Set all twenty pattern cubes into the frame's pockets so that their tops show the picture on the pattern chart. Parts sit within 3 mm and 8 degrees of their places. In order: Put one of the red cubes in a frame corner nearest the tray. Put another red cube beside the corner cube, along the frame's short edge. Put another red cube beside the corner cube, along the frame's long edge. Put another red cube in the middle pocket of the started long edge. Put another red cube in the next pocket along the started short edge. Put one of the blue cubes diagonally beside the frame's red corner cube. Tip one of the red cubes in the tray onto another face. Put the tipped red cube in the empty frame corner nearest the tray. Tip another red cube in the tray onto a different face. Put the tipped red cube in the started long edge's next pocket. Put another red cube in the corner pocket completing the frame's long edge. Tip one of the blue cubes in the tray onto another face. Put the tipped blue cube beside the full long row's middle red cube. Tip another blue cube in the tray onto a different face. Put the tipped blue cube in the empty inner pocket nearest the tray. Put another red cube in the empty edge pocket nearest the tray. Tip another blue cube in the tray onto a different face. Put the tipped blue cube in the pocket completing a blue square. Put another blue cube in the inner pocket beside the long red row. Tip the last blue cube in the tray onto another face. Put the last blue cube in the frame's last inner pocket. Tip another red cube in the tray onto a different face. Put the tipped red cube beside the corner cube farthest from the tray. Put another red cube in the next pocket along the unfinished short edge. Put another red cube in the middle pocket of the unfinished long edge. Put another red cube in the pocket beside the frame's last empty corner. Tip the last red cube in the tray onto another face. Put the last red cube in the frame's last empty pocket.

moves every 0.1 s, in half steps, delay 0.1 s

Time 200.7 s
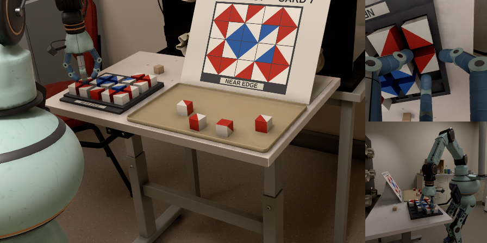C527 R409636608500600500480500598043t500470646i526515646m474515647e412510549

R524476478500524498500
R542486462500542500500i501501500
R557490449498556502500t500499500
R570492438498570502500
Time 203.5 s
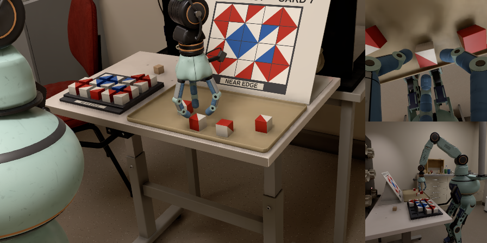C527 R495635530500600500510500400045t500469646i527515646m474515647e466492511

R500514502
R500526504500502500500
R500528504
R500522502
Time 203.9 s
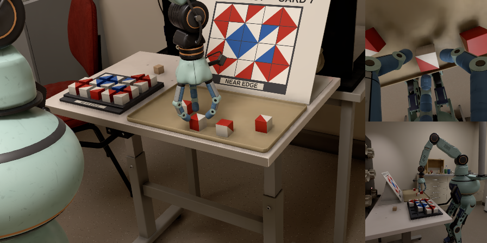C527 R495639530500600500509500400045t500469646i527515646m474515647e467494512

R500512500
hold
hold
Rt500505500i496498500m504498500
hold
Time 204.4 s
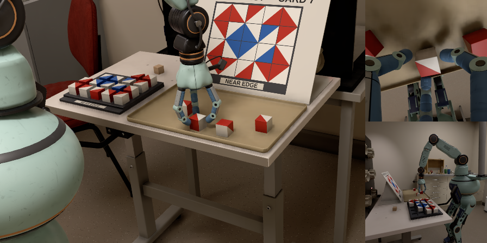C527 R495641530500600500509500400045t500469646i527515646m474515647e468497513

Rm504498500
Rt500504500i496498500m504498500
Rt500505500i496498500m504497500
Rt500501499i499499499m502499499
Rt500504498i495497498m506496497
hold
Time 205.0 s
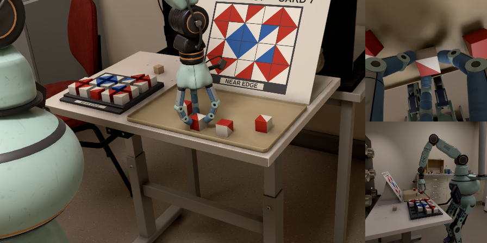C527 R495641530500600500509500400035t500475647i523514647m478513647e468497513

R500498500t500505499i494496498
R500482500
R498466502500498500500
R489464511500488500500
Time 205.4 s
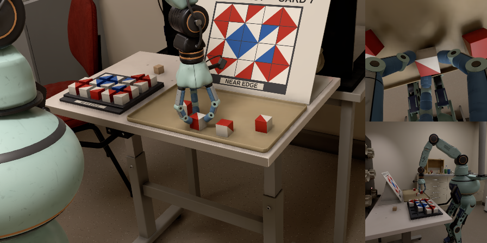C527 R495639530500600500509500400034t500475647i522513646m479512646e467495513

R476472524500472500500
R462476543500452500500
R447478558500436500500
R436480571500422500500
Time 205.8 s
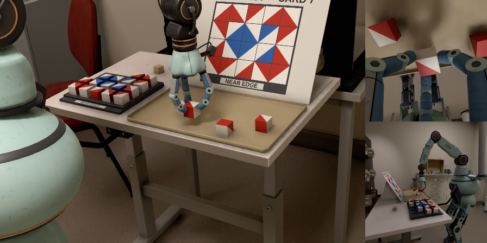C527 R490633535500600500529500404034t500475647i522513646m479512646e461490514

R429482578500412500500
R429484578500412500500
R429484578500412500500
R429488580500412502500
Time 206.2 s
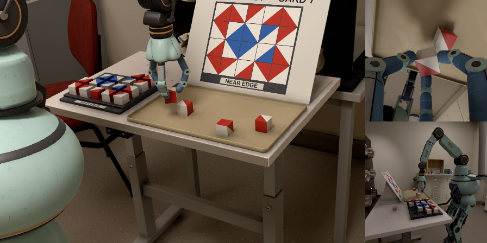C527 R475629551501600500580499440034t500475647i522513646m479512646e451488521

R427490580500412502500
R429492578500414502500
R427492580500412500500
R427494578502414500500
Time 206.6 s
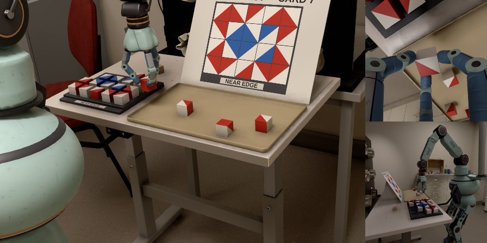C527 R459626569500600499600500502034t500475647i522513646m479512646e440488528

R429496578502416502500
R429500580500416502500
R429500580500416500500
R427502580500416500500
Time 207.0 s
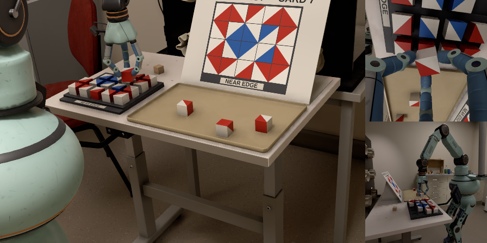C527 R444625586500600500579500562034t500475647i522513646m479512646e431492536

R427504578500418500500
R429506578500420502500
R431508576500422502500
R438512569502432500500
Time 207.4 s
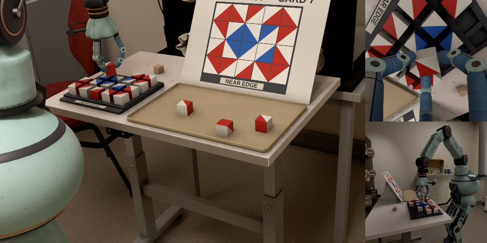C527 R428626603501600499527501596034t500475647i522513646m479512646e422500543

R447514558502444500500
R462516541502460500500
R478516526502476500500
R489510511502488500500
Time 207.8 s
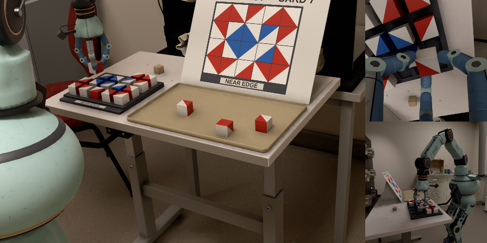C527 R416629615501600499485501599034t500475647i522513646m479512646e415510549

hold
hold
R502500500
R502502500
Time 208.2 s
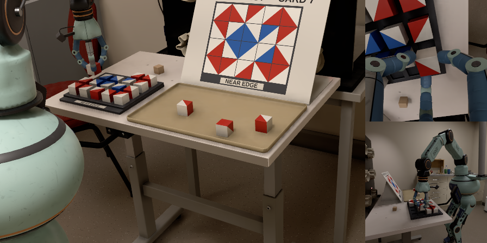C527 R415630617501600500479500598034t500475647i522513646m479512646e414511550

R502516502494500501500
R502530504490498503500
R502530502
R500522500
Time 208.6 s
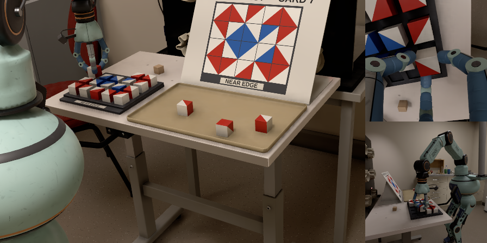C527 R415634617500600496479504598034t500475647i522513646m479512646e415516552

R500516500t500505498i496496499m505498499
R500514500
R500512500
R500510500
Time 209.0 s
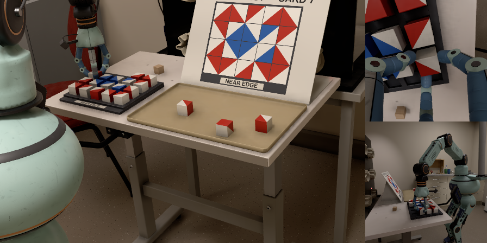C527 R415638617499600496479504598034t500475647i523513647m479513647e415519553

R500506500i494496497m505496498
hold
hold
R500500502t500503499i497498499m502498499
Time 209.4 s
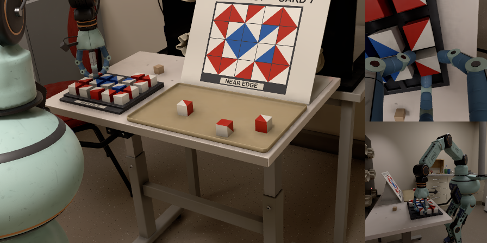C527 R415639617499600496479504598034t500475647i523513646m479513647e415520553

R500500504t500501500i500500501m500501500
Rt500498500i502501500m498502500
Rt500496500i504502500m497503500
Rt500496500i504502500m496502500
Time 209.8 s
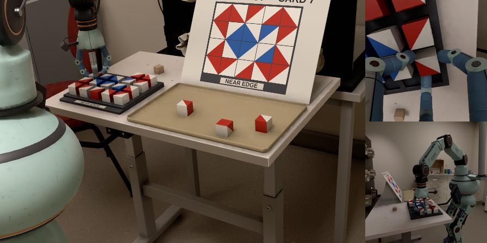C527 R415639617499600496479504598037t500473647i523513647m478513647e415521553

Ri502501500
R500496500
R500476500
R502458498m499500500
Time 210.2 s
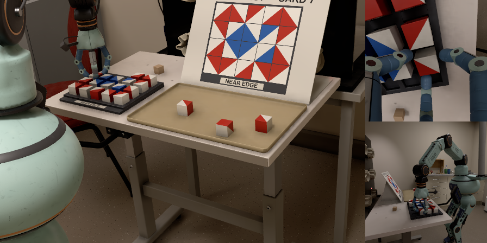C527 R415639618499600496479504598044t500470647i526515647m474515647e415520553

R513462487500506500500
R528476474500516500500
R548484454500528498500
R566488438500538498500
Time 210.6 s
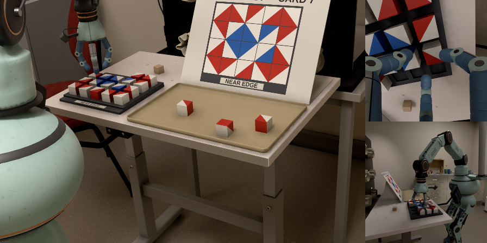C527 R418632615499600496484504599045t500470647i526515647m474515647e417513550

R579490425500544498500
R588492417500550498500
R590494416500554498500
R592498414500556498500
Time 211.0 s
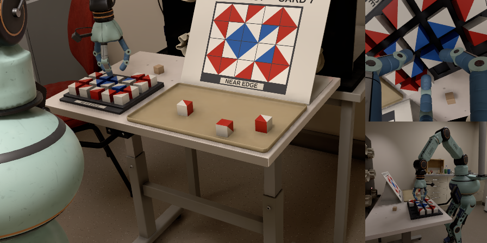C527 R435629600500600497517503599045t500470647i526515647m474515647e426502543

R590500416500556498500
R590502416500556498500
R590504416500556500500
R592506414500558500500
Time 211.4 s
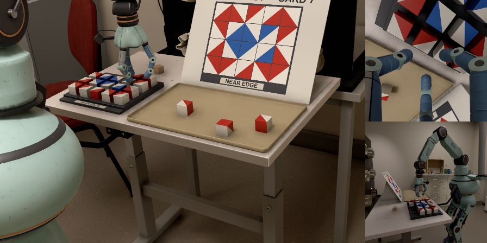C527 R454629581500600498556501583045t500470647i526515647m474515647e438495535

R590510414500560498500
R588512417500560498500
R579514427500554498500
R566516438500542498500
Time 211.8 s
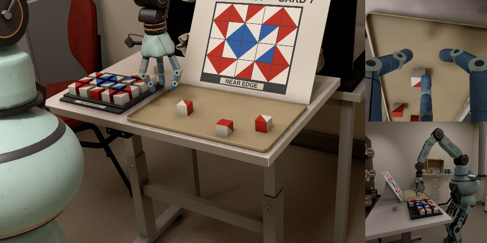C527 R474631563499600500587501550045t500470647i526515647m474515647e450493527

R548516456500532498500
R529514472500520500500
R513508487
hold
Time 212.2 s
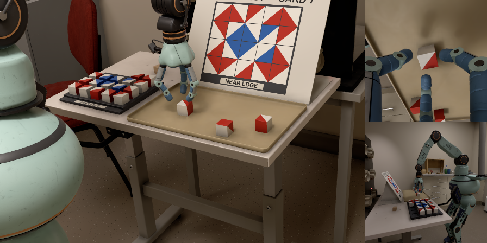C527 R485634553499600500596501527045t500470647i526515647m474515647e457495522

hold
hold
R500514500
R502528500
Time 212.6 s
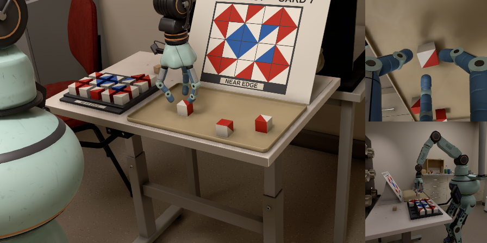C527 R485635552499600500596500526045t500470647i526515647m474515647e458495522

R502530500
R502524500
R500512500
hold
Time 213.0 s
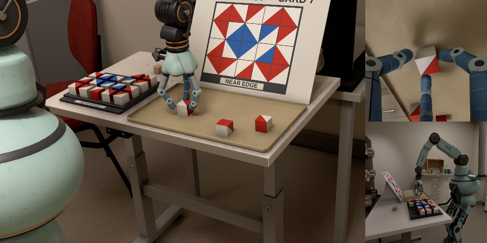C527 R486640552499600500596501526045t500470647i526515647m474515647e460499524

hold
Rt500506500i496498500m505497500
hold
Rt500506500i496498500m505497500
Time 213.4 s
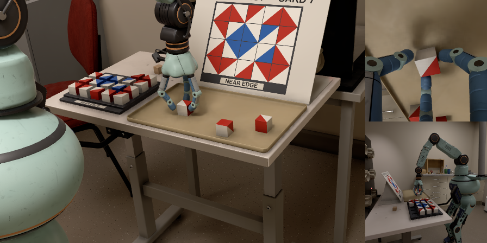C527 R486641552500600500596500527040t500473647i525514647m476514647e460499524

Rt500506500i496498500m506497500
Rt500503499i497499499m504498498
Rt500505497i494496497m507496496
R500492500
R500474500t500505498
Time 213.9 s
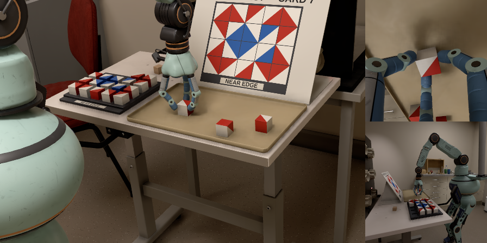C527 R486641552499600500596500527035t500475647i523513647m478513647e460499524

R495462508500494500500i495497498m505496498
R486462521500486500500
R470466540498472500500
R456470560500456500500
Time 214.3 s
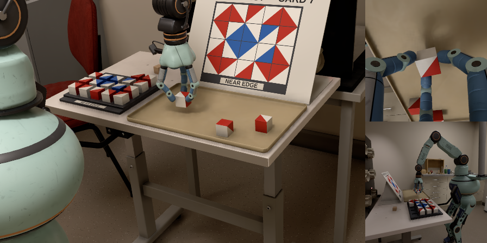C527 R484634554499600500595500531034t500475647i523513646m478513646e457495523

R445472577500444500500
R436476587500436500500
R434480592500434500500
R431484596500432500500
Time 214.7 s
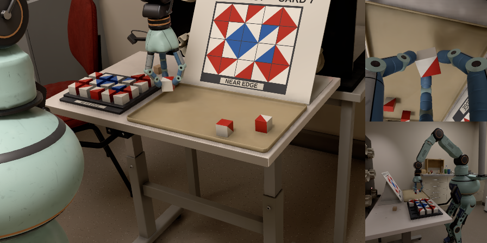C527 R473628569500600500576500565034t500475647i523513646m478513646e448493528

R433490594500434500500
R431494594500436502500
R431500594500436502500
R434504592502438500500
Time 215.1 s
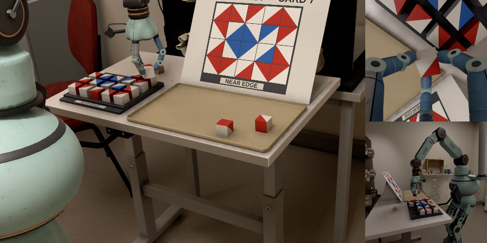C527 R458626590500600499534501594034t500475647i523513646m478513646e438497536

R436508587502442500500
R443514575500452500500
R459518557500464500500
R472520540502474502500
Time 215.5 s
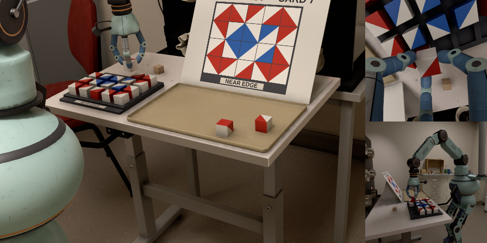C527 R444627608501600499493501600034t500475647i523513646m478513646e430507545

R486516521502486502500
R493508507
R498502502
R500500500502500500500
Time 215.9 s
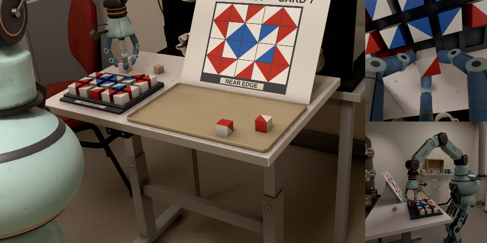C527 R440631614500600499480501598034t500475647i523513646m478513646e428513548

hold
hold
R502516498498500502500
R502530498496500502500
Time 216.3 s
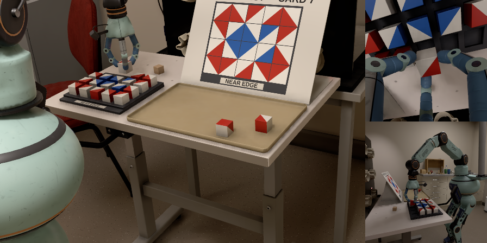C527 R440631614500600500480500598034t500475647i523513646m478513646e428512548

R502532500496500502500
R502524500
R500516500
R500512500
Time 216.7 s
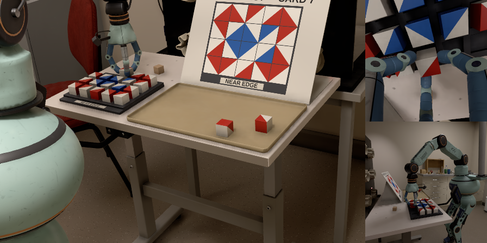C527 R441637614498600497480503598034t500475647i523513646m478513646e429518550

R500512500
R500510500
R500506500
hold
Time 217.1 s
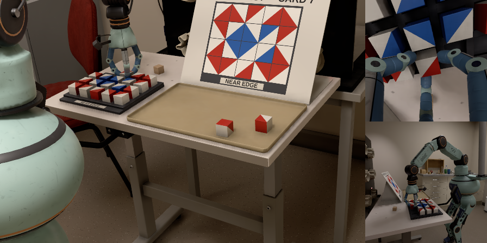C527 R441639614499600497480502598034t500475647i523513646m478513646e429520550

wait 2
R500500502t500503499i497498499m502498499
R500500504t500501500i499500500m501500500
Rt500498500i502501500m498501500
Rt500496500i504502500m496502500
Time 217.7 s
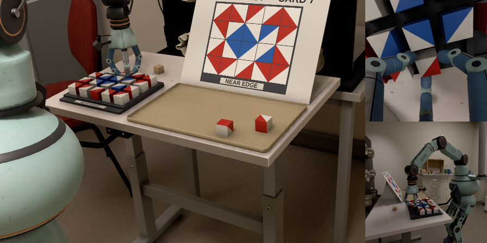C527 R441639614499600497480502598035t500475647i523513646m478513647e429520551

Rt500496500
Ri502501500
R500496500t500498500
R500476500
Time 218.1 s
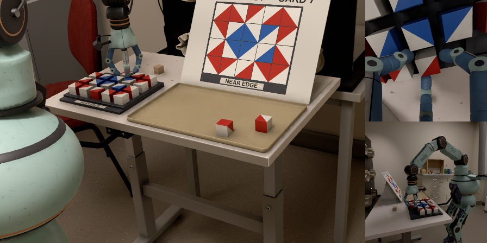C527 R441639614499600497480502598043t500471647i526515646m474515647e429520551

R502458498
R511460487500498500500
R527478472
R546486454500498500500
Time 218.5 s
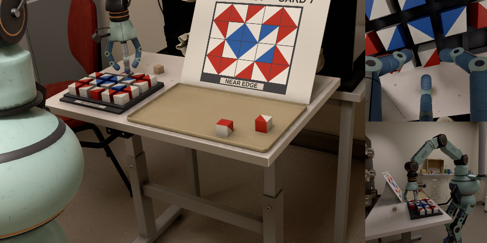C527 R442633613499600498479502598044t500470647i526515646m474515647e429515549

R564488437500496500500
R577490423
R584492415500498500500
R584494413
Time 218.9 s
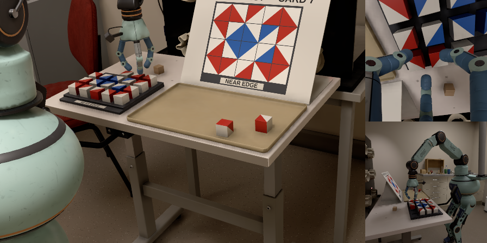C527 R455630600499600498477502597044t500470647i526515646m474515647e437506542

R586496413
R588496411500500498500
R586498413
R584500413
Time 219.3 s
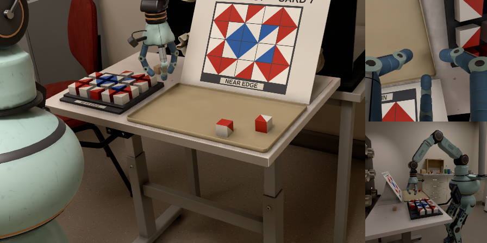C527 R473629581499600499477501597044t500470647i526515646m474515647e447499533

R584500413
R586500415500502498500
R586502413
R586504411
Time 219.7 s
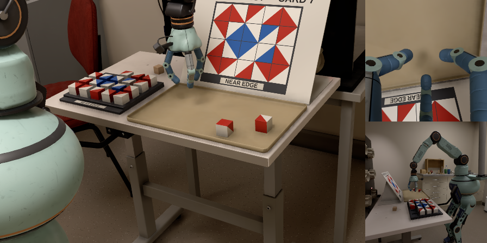C527 R492629563499600500477500597044t500470647i526515646m474515647e458497524

R586506411498502500500
R586508413
R586508413500502498500
R588508413
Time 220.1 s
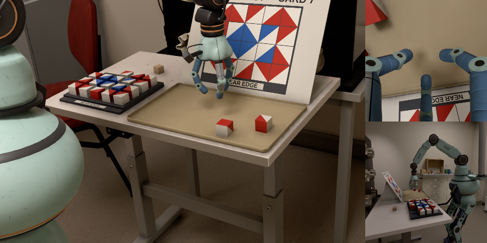C527 R511630544499600499478500598044t500470647i526515646m474515647e468498514

R584510415
R575512422
R562512437
R544512456
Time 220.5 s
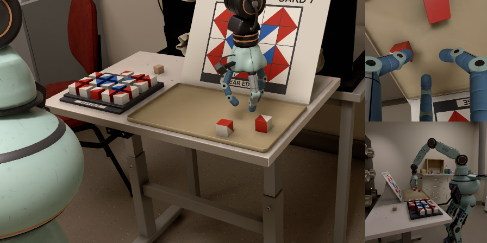C527 R529632526499600500479500598044t500470647i526515646m474515647e478502504

R527512472
R513508487
R504504496500500498500
hold
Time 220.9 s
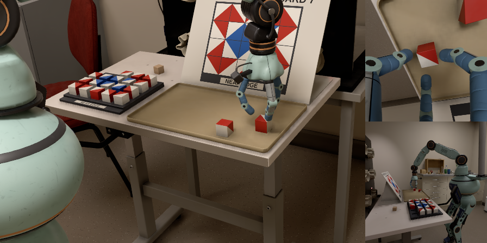C527 R535635519499600500479500598044t500470647i526515646m474515647e482506500

hold
R498514502
R498528504500502500500
R500530502
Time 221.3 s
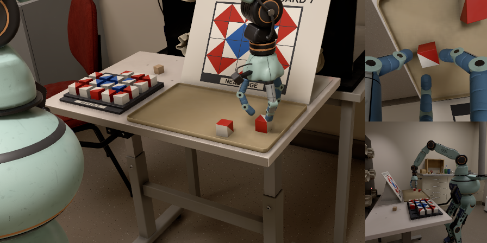C527 R536636519500600500479500598044t500470647i526515646m474515647e483506500

R502522502
R500512500
R500504500
hold
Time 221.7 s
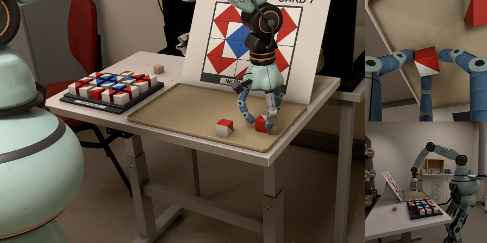C527 R536641519500600500480500598044t500470647i526515646m474515647e484510501

hold
Rt500506500i496498500m504498500
hold
Rt500506500i496498500m504498500
Rt500506500i496498500m504497500
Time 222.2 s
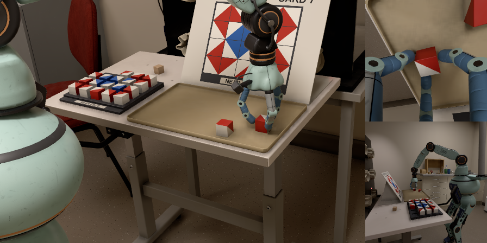C527 R536641519500600500480500598038t500474647i524514646m476514647e484510501

Rt500503499i498499499m502498499
Rt500505497i494496497m506496497
R500498500
R500482500i495496498
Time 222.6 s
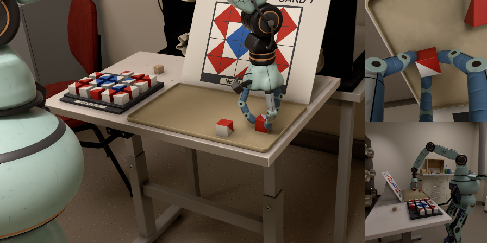C527 R536641519500600500480500598035t500476647i523513646m478513646e484510501

R498466502m505497498
R485464513
R469472529
R449476550
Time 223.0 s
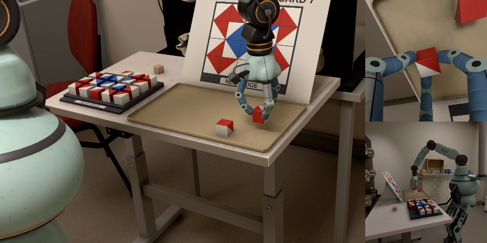C527 R533635521500600500480500598035t500476646i523513646m478513646e482505501

R432476568
R417480581
R408482588
R405484594
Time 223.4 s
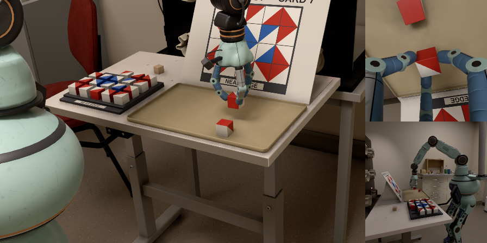C527 R518630536501600500480500598035t500476646i523513646m478513646e473498508

R405486592500498502500
R405488592500496502500
R405488592
R405492592502498502500
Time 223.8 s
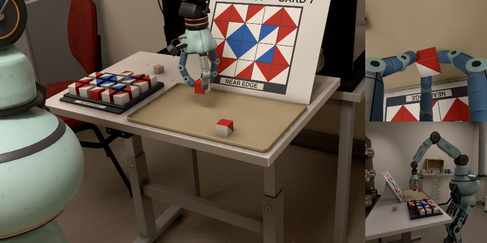C527 R497627557501600499478501598035t500476646i523513646m478513646e461494519

R405494592502498502500
R405496594500496500500
R405496592
R406498590
